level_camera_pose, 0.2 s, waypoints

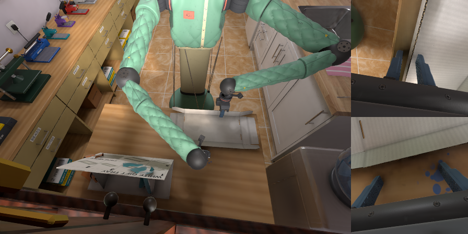R 65 850 302, 5 88 46, 99 0 -11, 110. L 237 846 542, -2 99 -16, -11 -16 -98, 26. Base. Camera 868, -4 85 53, 100 5 0
R516713326505588546599500489110 L559712386498599484489484402026 B500500500

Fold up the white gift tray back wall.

R516713327 L559711385498599486489486402034
